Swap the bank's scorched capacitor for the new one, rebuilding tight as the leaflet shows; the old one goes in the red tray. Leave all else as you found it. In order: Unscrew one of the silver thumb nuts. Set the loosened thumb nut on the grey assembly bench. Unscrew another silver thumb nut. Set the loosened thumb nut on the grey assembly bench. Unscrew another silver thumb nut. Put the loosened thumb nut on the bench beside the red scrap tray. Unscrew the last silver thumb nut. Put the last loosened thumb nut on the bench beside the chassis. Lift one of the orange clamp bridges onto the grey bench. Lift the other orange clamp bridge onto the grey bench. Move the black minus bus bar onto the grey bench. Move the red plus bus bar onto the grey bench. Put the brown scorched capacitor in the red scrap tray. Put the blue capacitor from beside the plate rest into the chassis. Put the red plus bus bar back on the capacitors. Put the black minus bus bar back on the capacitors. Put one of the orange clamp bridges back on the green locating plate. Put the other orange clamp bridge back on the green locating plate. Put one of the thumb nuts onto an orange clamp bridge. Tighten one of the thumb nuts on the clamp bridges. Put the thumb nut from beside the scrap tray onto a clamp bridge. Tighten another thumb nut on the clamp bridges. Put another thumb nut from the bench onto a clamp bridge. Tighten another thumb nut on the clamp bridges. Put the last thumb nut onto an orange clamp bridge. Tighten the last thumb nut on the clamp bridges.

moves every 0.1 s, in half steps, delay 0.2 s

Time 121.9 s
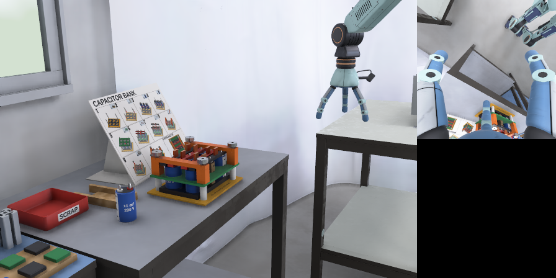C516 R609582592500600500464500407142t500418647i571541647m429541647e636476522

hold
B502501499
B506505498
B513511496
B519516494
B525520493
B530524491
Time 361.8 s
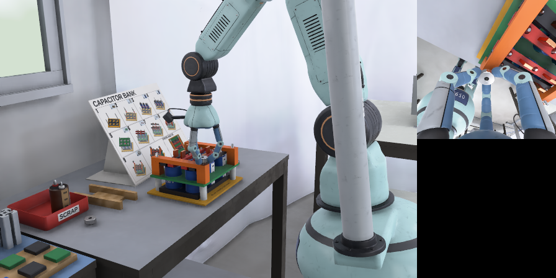C516 R494597529500600499560501580022t500481646i517510646m483509646e546476492

R499502502500618500500t500516492i482488489m519489489
R499502502500618500500t500505498i493496497m507496497
R499502502500608500500t500499500i501500500m499500500
R499502502501568498500t500497500i503501500m498501500
R500502500501524498500t500495500i504502500m496502500
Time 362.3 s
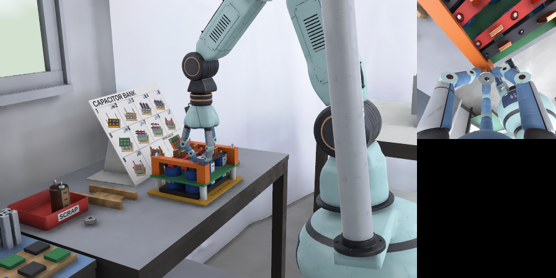C516 R494597529500600500598500481024t500480646i518510646m482510646e547476492

R500502500500504500500
hold
R500500500500492500500t500498500
R500500500500450500500i501501500m499501500
R500500500500404500500
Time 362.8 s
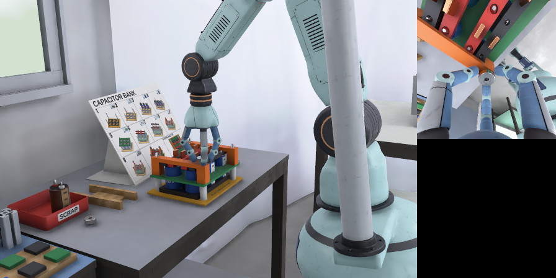C516 R494597529500600500593500462034t500475646i522512646m478512646e547476492

R500500500500386500500t500499500
R500500500500384500500
R500498500500382500500m499501500
R500498500499382502500
R500500500499384502500
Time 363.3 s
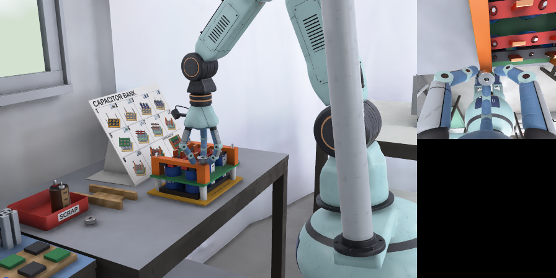C516 R494597529500600500586500552036t500473646i523513646m478513646e546476492

R500500500500382500500
R500500500500382500500
R500500500500380500500
R500500500500384500500
R498500499500382500500
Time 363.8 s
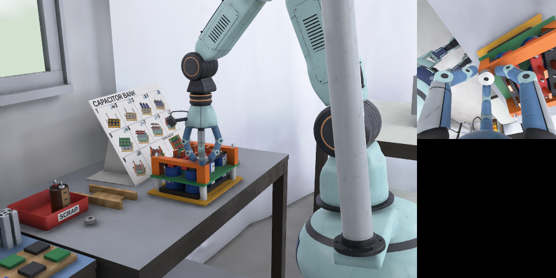C516 R494597529500600500490500600037t500473646i523513646m477514646e547476492

R500500500500382500500
R500500500500384500500
R500500500500384500500
R500500500500382500500
R500500500500382500500
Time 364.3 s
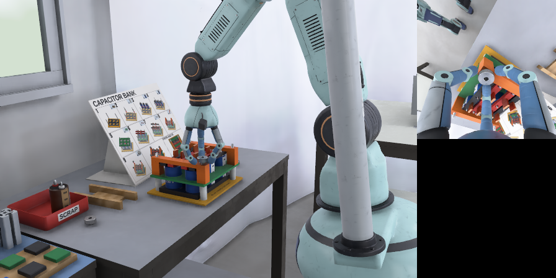C516 R494597529501600500406501534037t500473646i523513646m477514646e546476492

R500500500500384500500
R500500500500382500500
R500500500500382500500
R500500500499382502500
R500500500499382502500
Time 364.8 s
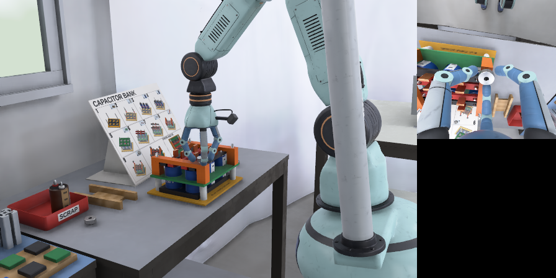C516 R494597529501600500428501430037t500473646i523513646m477514646e546476492

R500500500500380500500
R501500498502382501500t500504500i497498500m503498500
R498500499502384501500
R500498500500392500500t500504500
R500500500500430500500t500504500i497498500m503498500
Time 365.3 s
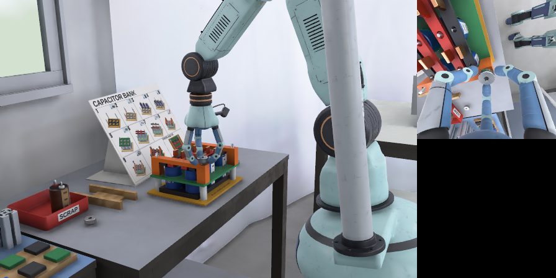C516 R494597529500600500532500405034t500475646i521512646m478513646e547476492

R500500500t500504500i501501500m503498500
Rt500504500m503498500
R500500500500500500500t500499500m503498500
Rm504498500
R500500500500508500500t500504498i496497498m504498498
R500500500500550500500t500510496i490494496m509495495
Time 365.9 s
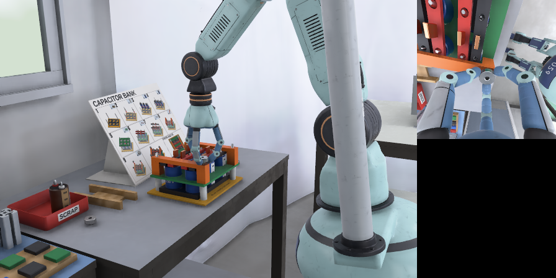C516 R494596529500600500568500426028t500479647i521512646m482511646e547476492

R500500500500594500500t500512496i488493495m511493494
R502500501498614499500t500512495i486493494m513491493
R503500499498616499500t500514494i484492492m515490491
R501500498500618500500t500516492i482490491m518488489
R501500498500618500500t500518491i480489489m520488487
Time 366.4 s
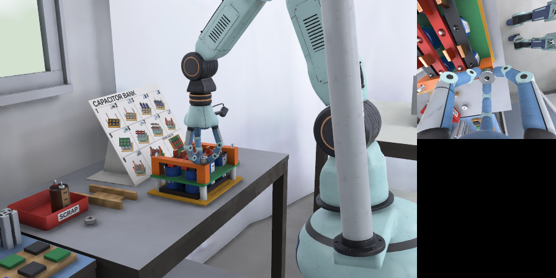C516 R494596529500600500515500401024t500480646i519511645m484510646e547476492

R501500498498616499500t500520489i478488487m523487485
R501500498498616499500t500521489i477487487m524486485
R499500497498618499500i478487487
R499500497500620500500
R499500497500616500500
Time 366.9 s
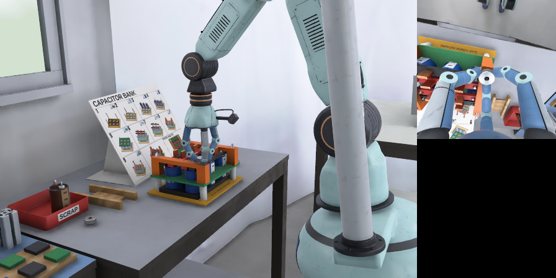C516 R494597529500600500417500444023t500481646i517511645m484509645e547476492

R499500497500618500500
R499500497498620499500
R497500497498620499500
R496500499500616500500
R498500499500618500500
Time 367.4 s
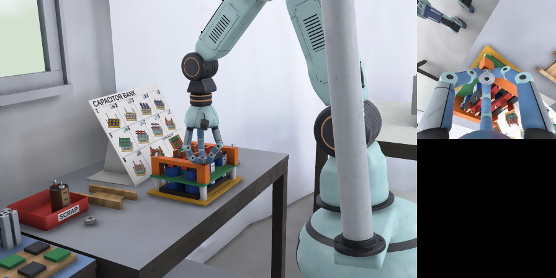C516 R494597529501600500414501551023t500481646i517511645m483509646e547476492

R498500499500618500500
R496500499500618500500
R498500499502618501500
R498500499502618501500
R498500499500616500500
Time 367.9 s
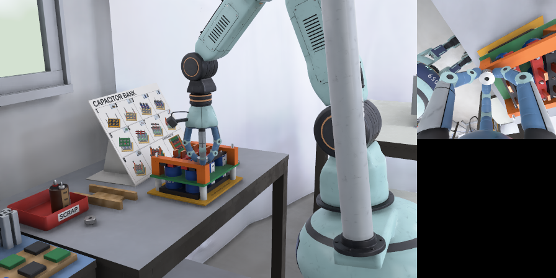C516 R494597529501600499508501600023t500481646i517511645m483509646e546476492

R497500501500618500500
R497500501500618500500
R500500500500618500500t500516492i483489490m519489489
R500500500500618500500t500505498i494496497m507496497
R500500500500610500500t500499500i501501500m499500500
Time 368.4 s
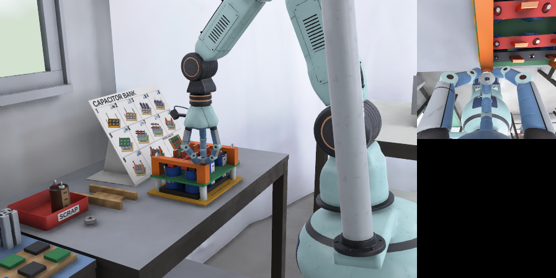C516 R494597529500600500594500535023t500482646i517511645m483510646e546476492

R500500500500570500500t500497500i502502500m497501500
Rt500496500i503502500m496502500
hold
Rt500497500m497501500
R500500500500492500500t500497500m498501500
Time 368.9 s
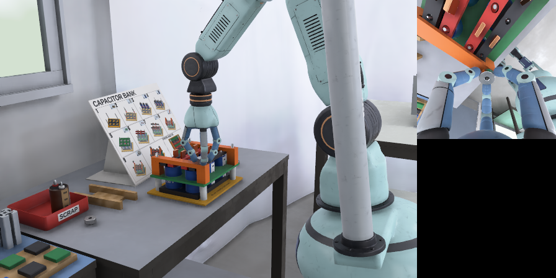C516 R494597529500600500592500462029t500478646i520513646m481511646e547476492

R500500500500450500500m498501500
R500500500500406500500i501500501
R500500500502386501500
R500500500502382501500i501500501
R500500500500382500500t500499500
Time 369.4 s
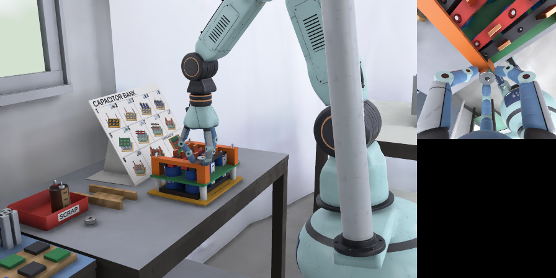C516 R494597529500600500600500498035t500474646i522514646m478513646e546476492

R500500500500382500500
R500500500500380500500
R500500500500384500500
R500500500500382500500
R500500500500382500500
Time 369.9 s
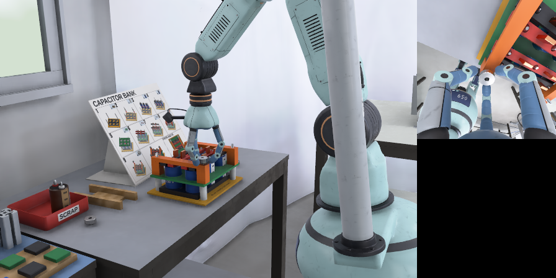C516 R494597529500600500545500589037t500473646i523514647m477513646e547476492

R500500500500384500500
R500500500500382500500
R500500500500380500500
R500500500500382500500
R500500500500382500500
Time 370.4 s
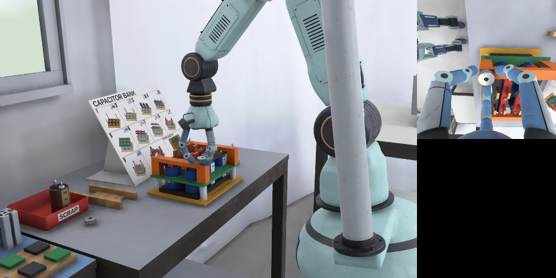C516 R494597529500600500439500579037t500473646i523514647m477513646e547476492

R500500500500384500500
R500500500500382500500
R500500500500380500500
R500500500500382500500
R500500500500384500500
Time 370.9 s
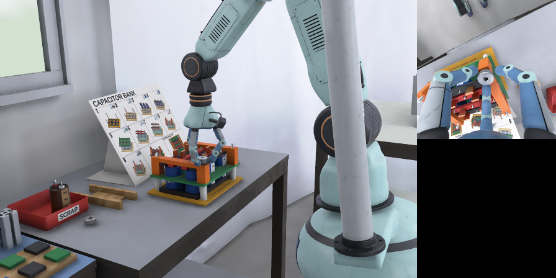C516 R494597529500600500402500479037t500473646i523514647m477513646e547476492

R500500500502384501500
R500500500502382501500
R500500500500382500500
R500500500500382500500t500504501i496497500m503498501
R500500500500382500500
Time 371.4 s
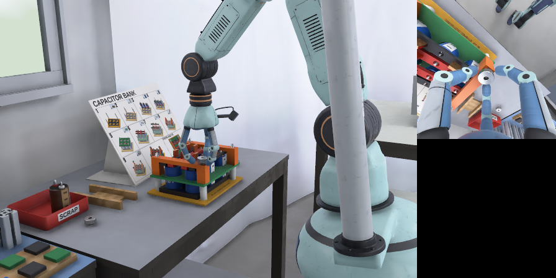C516 R494597529500600500476500403037t500473646i523514647m477513646e547476492

R500500500500390500500t500505500i495497500m504498500
R500500500500432500500t500506500i495497500m505497500
R499500502499476502500t500506500i499500500m505497500
Rt500501500m505497500
R500500500t500505498i494495497m505497498
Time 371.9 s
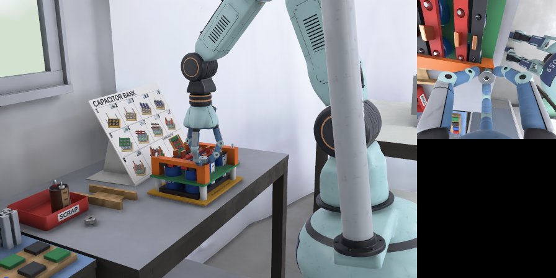C516 R494597529501600500567500425028t500478647i519511647m481511647e546476492

R501500498500510500500t500511495i485490493m513492493
R500500500501552498500t500517492i479487488m519489488
R500500500501594498500t500517492i479488488
R500500500500612500500t500518492i478488488m520488488
R500500500500616500500t500519490i476486485m521487486
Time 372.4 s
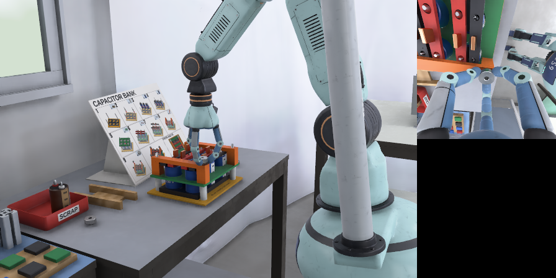C516 R494597529500600500554500416023t500480647i518510647m484510647e546476492

R500500500500618500500t500521489i473485483m524486484
R500500500498618499500t500522488i472485482m525485483
R501498498498618499500
R501498498500616500500
R501500498500616500500
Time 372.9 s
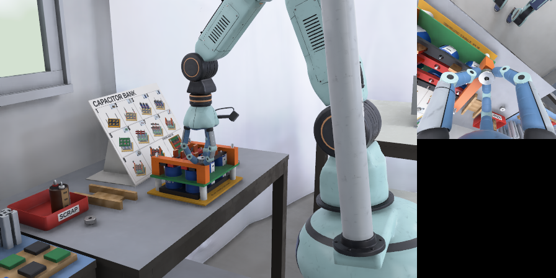C516 R494597529500600500449500414022t500481647i517510647m484509646e546476492

R499500497498618499500
R499498497498618499500
R499498497500618500500i475484483
R499500497500618500500
R498500499498616499500
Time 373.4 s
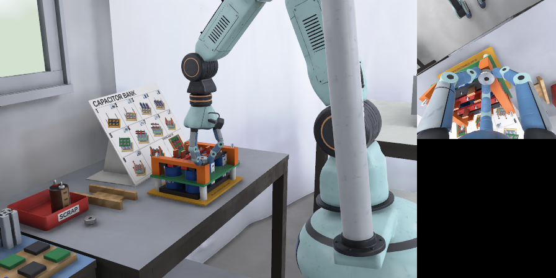C516 R494597529500600499400500508022t500481647i516511646m483509646e546476492

R498498499498616499500
R499498497500618500500
R499500497500618500500
R498500499500618500500
R498498499500618500500
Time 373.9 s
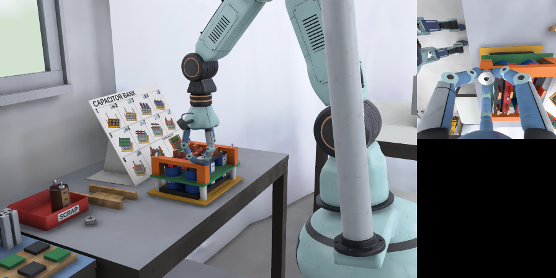C516 R494597529500600499464501593022t500481646i516511646m483509646e546476492

R498498499500618500500
R498500499500618500500
R498500499500618500500
R498498499500618500500
R498498499500618500500t500516492i480487488m521489488
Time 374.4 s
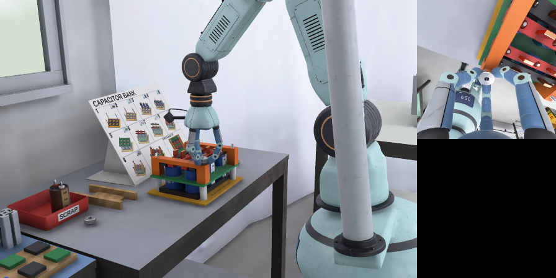C516 R494597529500600500569500572022t500481646i517511646m483509646e546476492

R498500499500618500500t500506498i493495497m507496497
R498500499500608500500t500499500i500501500m499500500
R500500500500568500500t500497500i502502500m497501500
R500500500t500495500i503502500m495502500
R500500500500504500500t500493499i505503499m494503499
